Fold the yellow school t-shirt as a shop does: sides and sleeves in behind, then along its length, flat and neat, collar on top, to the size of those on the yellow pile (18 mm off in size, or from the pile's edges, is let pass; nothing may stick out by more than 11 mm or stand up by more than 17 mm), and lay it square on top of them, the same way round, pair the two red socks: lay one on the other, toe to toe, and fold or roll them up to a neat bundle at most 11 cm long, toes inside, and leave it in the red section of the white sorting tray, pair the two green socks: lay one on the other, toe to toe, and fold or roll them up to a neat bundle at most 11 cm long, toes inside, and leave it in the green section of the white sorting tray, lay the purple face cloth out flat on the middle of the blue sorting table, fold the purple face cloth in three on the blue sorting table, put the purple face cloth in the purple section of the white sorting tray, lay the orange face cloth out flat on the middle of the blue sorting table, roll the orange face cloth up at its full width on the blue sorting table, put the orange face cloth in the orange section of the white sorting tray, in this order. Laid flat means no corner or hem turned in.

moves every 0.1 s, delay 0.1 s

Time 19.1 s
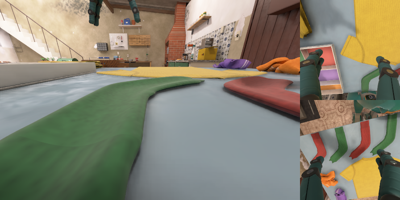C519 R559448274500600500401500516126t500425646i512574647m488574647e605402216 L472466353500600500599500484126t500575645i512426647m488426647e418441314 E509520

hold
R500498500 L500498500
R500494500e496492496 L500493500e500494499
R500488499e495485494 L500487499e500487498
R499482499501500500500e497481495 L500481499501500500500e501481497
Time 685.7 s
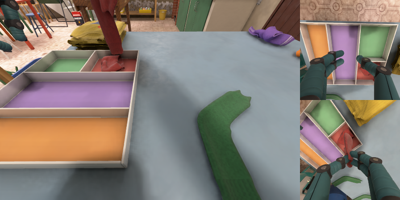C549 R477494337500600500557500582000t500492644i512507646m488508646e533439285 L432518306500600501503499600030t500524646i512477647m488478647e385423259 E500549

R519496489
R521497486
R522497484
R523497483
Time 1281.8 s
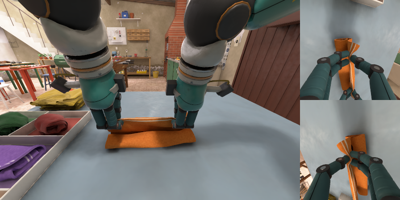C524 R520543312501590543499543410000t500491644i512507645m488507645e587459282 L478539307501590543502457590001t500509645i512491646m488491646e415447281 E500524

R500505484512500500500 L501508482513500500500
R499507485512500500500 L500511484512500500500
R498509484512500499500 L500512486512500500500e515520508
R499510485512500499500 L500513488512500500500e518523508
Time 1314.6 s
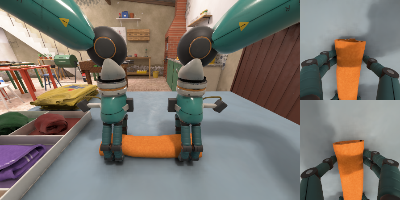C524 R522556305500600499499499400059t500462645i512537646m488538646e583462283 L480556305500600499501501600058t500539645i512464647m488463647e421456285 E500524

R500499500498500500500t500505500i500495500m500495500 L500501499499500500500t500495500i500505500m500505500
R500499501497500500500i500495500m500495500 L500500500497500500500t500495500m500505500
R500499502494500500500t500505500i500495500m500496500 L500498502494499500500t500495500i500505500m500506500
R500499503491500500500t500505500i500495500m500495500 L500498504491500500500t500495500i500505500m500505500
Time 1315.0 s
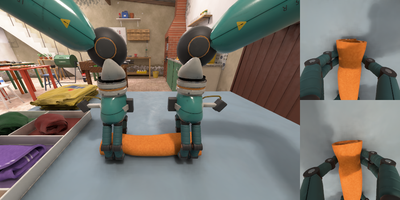C524 R522556305500600495499495400048t500466645i512532646m488532646e583462284 L479556305500600496501504600048t500534645i512468647m488468647e422457286 E500524

R500498505488500500500t500501500i500499500m500499500 L500498506487500500500t500499500i500501500m500501500
R500498507485500500500t500503500i500497500m500497500 L500498506485500500500t500495499i500504499m500504499
R500498507486500500500t500505499i500496499m500496499 L501498506486500500500t500494499i500505499m500505499
R500498507488500500500 L501498507488500500500
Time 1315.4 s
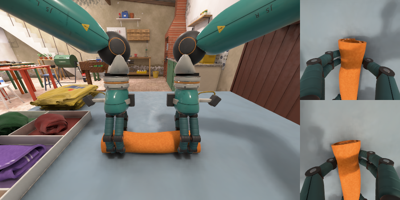C524 R522555307500597476499476403042t500470645i512529646m488529646e579467285 L479555307499597477501523597040t500529645i512472646m488472647e424463287 E500524

R500498507490500500500t500505499i500496499m500496499 L501498507490500500500t500496499m500504499
R500499507491500500500i500497500m500497500 L500498507491500500500t500497500i500503500m500503500
R500499505496500500500t500501500i500499500m500499500 L500499505496500500500t500499500i500501500m500501500
R499499503501500500500t500496501i500503501m500503501 L500499504501500500500t500504501i500496501m500496501
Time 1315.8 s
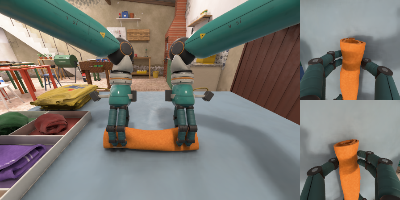C524 R522554309500593463499463407032t500475644i512524646m488525645e574471286 L480554310500593463501537593030t500524644i512477646m488477646e429468288 E500524

R500499502504500500500t500494501i500505501m500505501 L500498503504500500500t500507501i500494501m500494501
R501501502505500500500t500494501i500506501m500505501 L499499503505500500500
R500501503505500500500t500494500i500506500m500506500 L499500502505500500500t500506500i500494500m500494500
R499500503505500500500t500496500m500504500 L500501502505500500500i500496500m500496500
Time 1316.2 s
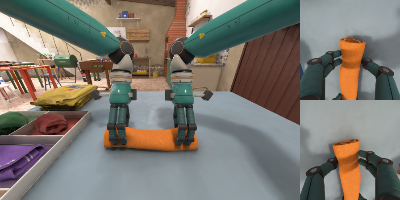C524 R522554310500595468499468405042t500470645i512529647m488529646e576470286 L480554311500595468501532595041t500530645i512472647m488471647e427466287 E500524

R499500502504500500500t500495500i500505500m500505500 L500501502504500500500t500505500i500495500m500495500
R500500502503500500500t500496500i500504500m500504500e501494500 L500500502503500500500i500496500m500496500
R500500502503500500500t500496500i500504500m500504500 L500500502503500500500t500505500i500495500m500495500
R500500502503500500500t500497500i500503500m500504500 L500501502503500500500i500496500
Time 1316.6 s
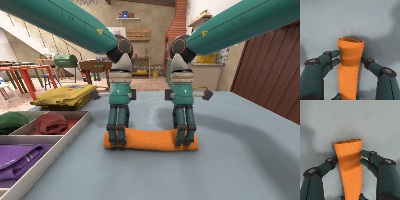C524 R522554311500596473499473404053t500464645i512534646m488534646e576467286 L480554312500596473501527596052t500535645i512466647m488466647e426465287 E500524

R500500501502500500500 L500500501502500500500
L500500501
L500500501501500500500
L500500500
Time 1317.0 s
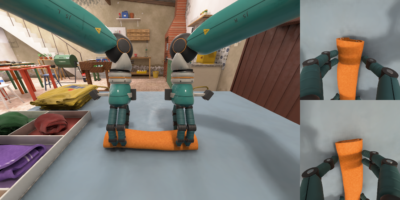C524 R522554312500597476499476403057t500462645i512536646m488537646e577467286 L480554312500597476501524597057t500538645i512463647m488463647e426464287 E500524

hold
hold
R500499501t500498500i500502500m500501500 L500499499499500500500t500502500i500498500m500498500
R500497501499501500500t500496500i500504500m500504500 L500498499498500500500t500504500i500496500m500496500
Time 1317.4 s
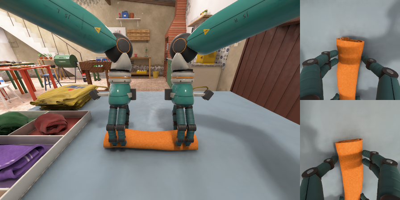C524 R522554312500597476499476403058t500462645i512537646m488537646e577467286 L480554312500597476501524597058t500538645i512463647m488463647e426464287 E500524

R500495500i500504500 L500497500
R501496499t500496500i500504500m500504500 L500497500t500504500i500496500m500496500
R501496498503500500500t500495500i500505500m500505500 L500496499503500500500t500505500i500495500m500495500
R500497497506500500500t500496500 L500497497506500500500t500504500i500496500
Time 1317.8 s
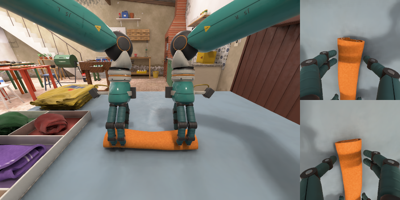C524 R522552312500597476498476403068t500457645i512542646m488542646e578466285 L480553312500597476501524597068t500543645i512458647m488458647e425463287 E500524

R500497498508500500500t500494500i500506500m500506500 L500497497508500500500t500506500i500494500m500494500
R500499498508500500500m500504500 L501498497508500500500
R499499498505500500500 L501499498505500500500t500503500
Rt500499500
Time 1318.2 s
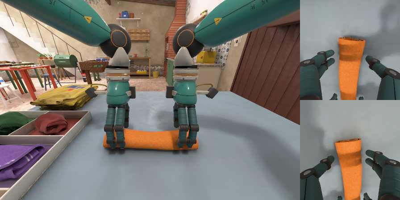C524 R522552311500599486498486401078t500452645i512547647m488547646e580462285 L480552311500599486501514599078t500549645i512453647m488453647e423459286 E500524

hold
hold
hold
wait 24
R500504499503500500500t500501500 L502503499503500500500t500499500i500501500m500501500
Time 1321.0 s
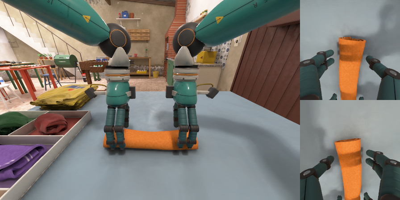C524 R522552311500599486498486401079t500451645i512547646m488547646e580462284 L480552311500599486501514599079t500549645i512453647m488453647e423459286 E500524

R499507498506500500500i500499500m500499500 L503506498506500500500t500498500i500501500m500500499e503494499
R499508497507500500500t500505500i500496500m500496500 L502508498507500500500t500495500i500503500m500503500
R499507498507500500500t500503500i500497500m500497500 L501508499507500500500t500497500i500503500m500503500
R500508499507500500500t500503500 L499509499507500500500
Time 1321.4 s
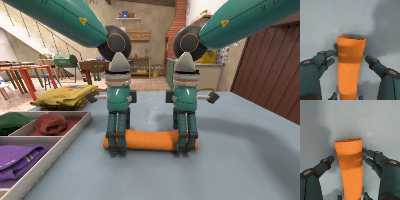C524 R521555310500600496498496400073t500455645i512545646m488545646e581462284 L481556311500600495501505600073t500545645i512455647m488455647e424457286 E500524

R500506500506500500500t500503500i500497500m500497500 L499505500507500500500t500497500i500503500m500503500
R500502500504500500500t500505500i500495500m500495500 L500502501t500495500i500505500m500505500
Rt500505500i500495500m500495500 L500500500i500505500m500505500
R500500499t500505500i500495500m500495500 L500500499t500495500i500505500m500505500
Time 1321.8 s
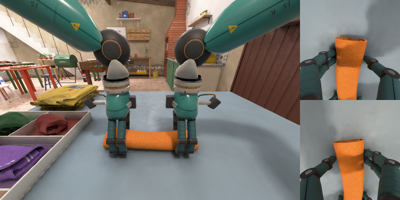C524 R521557311500600502498502400065t500459645i512541646m488541646e581461284 L481557311500600502501498600065t500541645i512459647m488459647e424456286 E500524

Rt500505500i500492500m500491500 L500500499501500499500t500495500i500508500m500508500
R501501499t500505500i500495500m500495500 Lt500495500i500505500m500505500
R501501499501500500500t500508500i500492500m500492500 Lt500492500i500508500m500508500
Rt500505500i500495500m500495500 Lt500495500i500505500m500505500
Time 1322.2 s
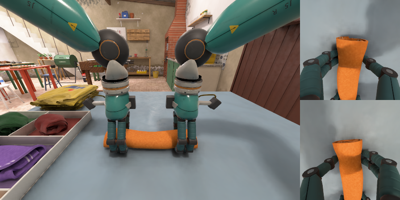C524 R522557310500600503498503400052t500465645i512534647m488534647e582461284 L481557311501600503501497600052t500535645i512466647m488466647e423456286 E500524

R500499501t500508500i500492500m500492500 Lt500492500i500508500m500508500
Rt500505500i500495500m500495500 Lt500496500i500505500m500505500
Rt500505500i500495500m500495500 L500500500501500501500t500495500i500505500m500505500
Rt500505500i500495500m500495500 Lt500495500i500505500m500505500
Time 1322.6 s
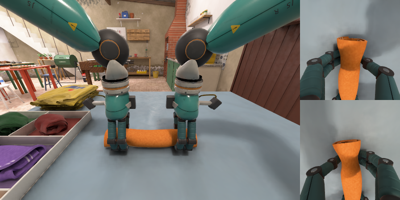C524 R522557310500600503498503400038t500472645i512527647m488527647e582461284 L481557311500600503501497600039t500528645i512473647m488473647e424456286 E500524

R501501500501500500500t500505500i500495500m500495500 L500500500i500505500m500505500
Rt500501500i500499500m500499500 Lt500499500i500501500m500501500
Rt500505499i500496499m500496499 Lt500496499i500504499m500504499
R500500500t500506498i500495499m500495499 Lt500494499i500505499m500505499
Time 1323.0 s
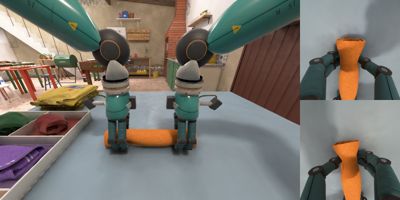C524 R522557310500600504498504400033t500475646i512524647m488525647e582461284 L481557311500600503501497600031t500525645i512476647m488476647e424456286 E500524

hold
Rt500505499
Rm500496499 Lt500497499i500503499m500503499
Ri500497499 Lt500498500i500502500m500502500
R500500500t500503499 Lt500497500i500502500m500503500
R499500501m500497500 L499500502i500502500
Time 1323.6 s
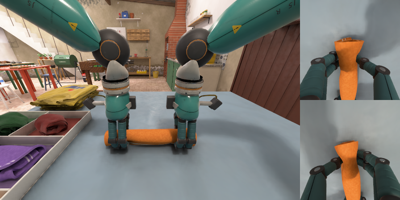C524 R522557310500600504498504400023t500480645i512520646m488521646e582461284 L481557311500600503501497600022t500520645i512481646m488481646e424456286 E500524

Ri500498500 L499500503501500499500t500496499i500503499m500503499
Li500504499m500504499
Rt500503500i500498500 L500500500500500500500t500496499
R501499500
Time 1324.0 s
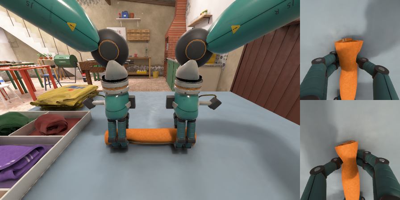C524 R521557311500600504498504400022t500481644i512519646m488520646e581461284 L480557312501600504501496600019t500519645i512482646m488482646e423456286 E500524

R501498500 L501499500
R500496500t500503499i500497499m500497499 L500497501501500500500
R499493500502500500500 L500494501502500500500
R499490499503500500500m500497499 L500491500503500500500i500502500
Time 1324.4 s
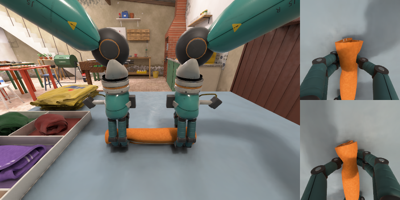C524 R522555311500600504498504400019t500482644i512518646m488519646e582460283 L480556312500600505501495600017t500518645i512484645m488484646e423455285 E500524

R500488499504500500500i500498500 L500489499504500500500t500497499i500502500m500502500
R500486499505500500500t500502500 L500486500505500500500t500497499i500502500m500502500
R500485499505500500500 L501484500505500500500i500502500m500502500
R500484499505500500500m500497500 L500484499505500500500t500497499m500502500
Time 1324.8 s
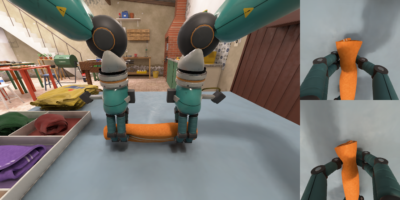C524 R521551310500600510498510401018t500483644i512518646m488518646e583456283 L480551312500599510501490599015t500516644i512485646m488485646e422451284 E500524

R500484500505500500500t500503500i500498500e502485497 L500484499505500500500i500502500
R500484500504500500500t500503499 L499484500504500500500t500497499
R500485500504500499500t500504499i500497499m500497499 L498485500504500500500i500502499m500502499
R500487500m500496499 L499488499t500497499
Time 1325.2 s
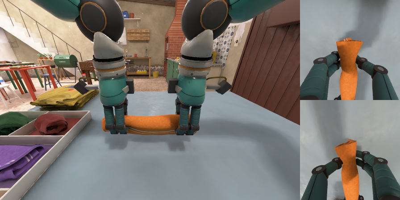C524 R521544310500599517498517401017t500483645i512517646m488518646e584450281 L480544312500599517501483599014t500516644i512485646m488485646e421445283 E500524

R500491500501500500500 L499492499501500500500i500502499e500491497
R500495500 L500495500i500502500m500502500
L500496500
hold
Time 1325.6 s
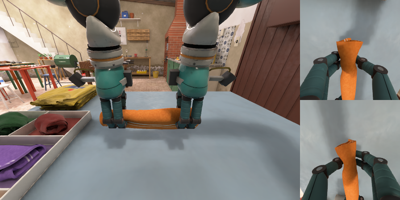C524 R521539310500598520498520402015t500484644i512516646m488516646e585447280 L480540312501598520501480598013t500516644i512486646m488486646e420442281 E500524

hold
hold
Lt500496499
B499502500
B497508500
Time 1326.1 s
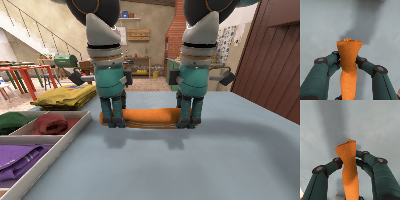C524 R521540310500598519498519402015t500484644i512516646m488516646e585447280 L480540311501598520501480598012t500515644i512486646m488486646e420441281 E500524

Li500503499m500503499 B493516500
R498499499 B489523500
B487528500
B488528501
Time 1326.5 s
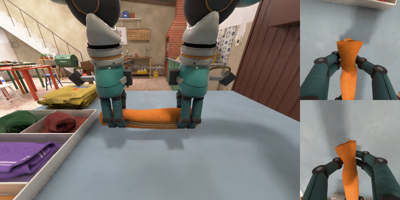C524 R521539310500598519499519402015t500484644i512516646m488516646e585447280 L480540311501598520501480598012t500515645i512486646m488486646e420441281 E500524

B490524501
B493517500
B496508500
hold
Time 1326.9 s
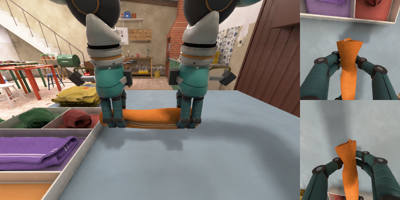C524 R521539310501598519499519402015t500484644i512516646m488516646e586447281 L480540311501598520501480598012t500515645i512486646m488486646e421441282 E500524

B500500500
hold
B499503500
B498505500
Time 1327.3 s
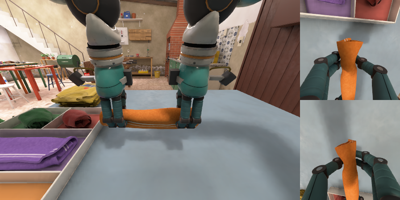C524 R521540310500598519498519402015t500484644i512516646m488516646e585447280 L480540311501598520501480598012t500515645i512486646m488486646e420441281 E500524

B497506500
B497506500
B497506500
B497507500
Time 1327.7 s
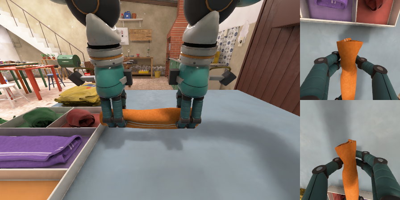C524 R521539310500598519498519402015t500484644i512516646m488516646e585447281 L480540311501598520501480598012t500515645i512486646m488486646e420441282 E500524

B496508500
B496509500
B496509500
B496509500
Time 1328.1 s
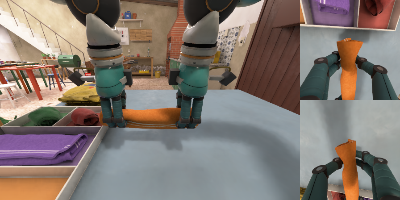C524 R521539310500598519498519402015t500484644i512516646m488516646e585447280 L480540311501598520501480598012t500515645i512486646m488486646e420441281 E500524

B496509500
B496510500
B496510500
B495510500
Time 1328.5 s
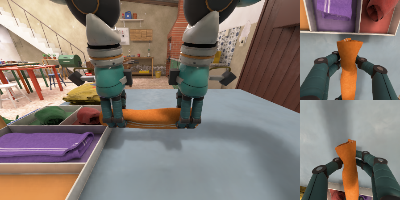C524 R521539310500598519498519402015t500484644i512516646m488516646e585447280 L480540311501598520501480598012t500515645i512486646m488486646e420441281 E500524

B495510500
B496510500
B496509500
B496509501
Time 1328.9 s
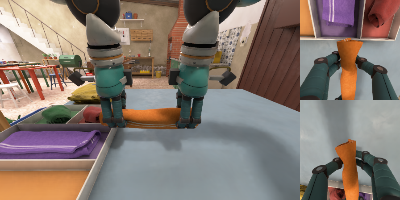C524 R521539310500598519498519402015t500484644i512516646m488516646e585447280 L480540311501598520501480598012t500515645i512486646m488486646e420441281 E500524

B496508501
B496508500
B497508500
B497507500
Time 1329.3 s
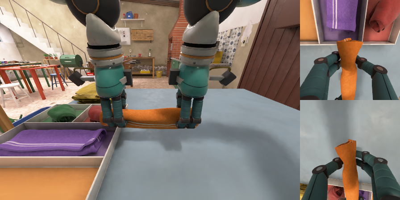C524 R521539310500598519498519402015t500484644i512516646m488516646e585447281 L480540311501598520501480598012t500515645i512486646m488486646e420441282 E500524

B497506500
B498505500
B498504500
B498503500
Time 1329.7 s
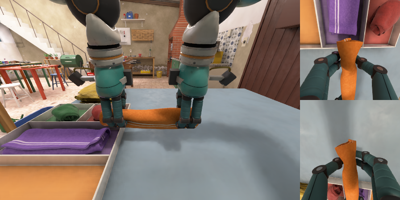C524 R521539310500598519498519402015t500484644i512516646m488516646e585447280 L480540311501598520501480598012t500515645i512486646m488486646e420441281 E500524

B499503500
hold
hold
hold
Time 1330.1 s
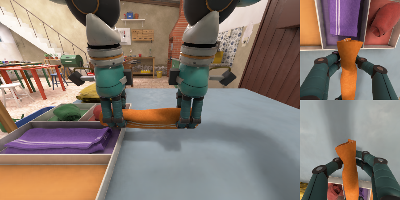C524 R521539310500598519498519402015t500484644i512516646m488516646e585447280 L480540311501598520501480598012t500515645i512486646m488486646e420441281 E500524

hold
B499501500
hold
B499502500
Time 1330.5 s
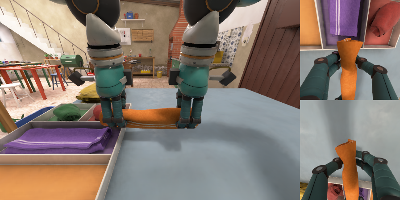C524 R521539310500598519498519402015t500484644i512516646m488516646e585447280 L480540311501598520501480598012t500515645i512486646m488486646e420441281 E500524

B499502500
B499502500
B499502500
B499503500
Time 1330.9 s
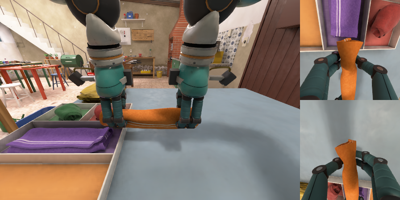C524 R521539310500598519498519402015t500484644i512516646m488516646e585447280 L480540311501598520501480598012t500515645i512486646m488486646e420441281 E500524

B499503500
B499504500
B498504500
B498504500
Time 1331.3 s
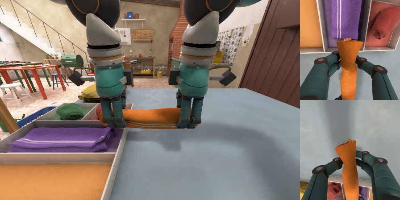C524 R521539310500598519498519402015t500484644i512516646m488516646e585447280 L480540311501598520501480598012t500515645i512486646m488486646e420441281 E500524

B498504500
B498504500
B498504500
B498504500
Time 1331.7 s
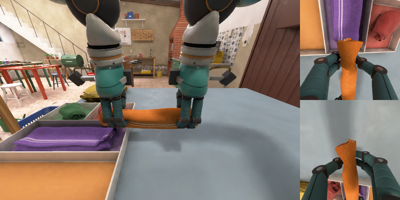C524 R521539310500598519498519402015t500484644i512516646m488516646e585447280 L480540311501598520501480598012t500515645i512486646m488486646e420441281 E500524

B498505500
B498505500
B498505500
B498505500
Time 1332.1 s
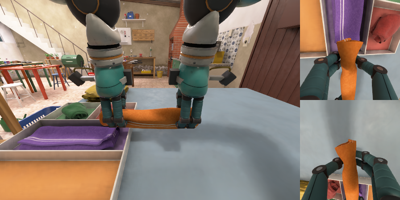C524 R521539310500598519498519402015t500484644i512516646m488516646e585447280 L480540311501598520501480598012t500515645i512486646m488486646e420441281 E500524

B498505500
B498505500
B497505500
B497505500
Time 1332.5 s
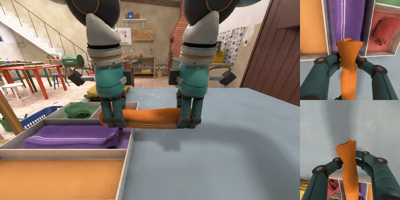C524 R521539310500598519498519402015t500484644i512516646m488516646e585447281 L480540311501598520501480598012t500515645i512486646m488486646e420441281 E500524

B498505500
B498505500
B498505500
B498505500
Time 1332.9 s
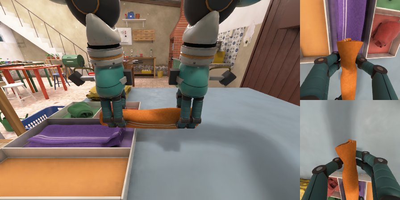C524 R521540310500598519498519402015t500484644i512516646m488516646e585447280 L480540311501598520501480598012t500515645i512486646m488486646e420441281 E500524

B498504500
B498504500
B498504500
B498504500
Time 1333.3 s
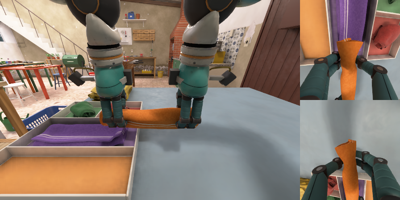C524 R521539310500598519498519402015t500484644i512516646m488516646e585447280 L480540311501598520501480598012t500515645i512486646m488486646e420441281 E500524

B498504500
B499504500
B499503500
B499503500
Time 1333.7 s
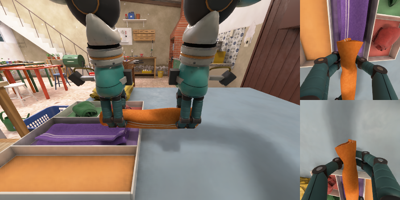C524 R521539310500598519498519402015t500484644i512516646m488516646e585447280 L480540311501598520501480598012t500515645i512486646m488486646e420441281 E500524

B498503500
B499503500
B499502500
B499502500
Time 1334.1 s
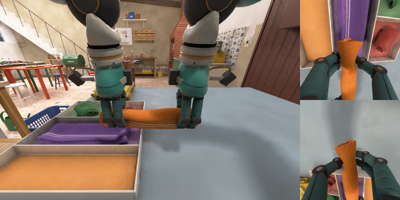C524 R521539310500598520498520402015t500484644i512516646m488516646e585447280 L480540311501598520501480598012t500515645i512486646m488486646e420441281 E500524

hold
B500501500
hold
hold
B499501500
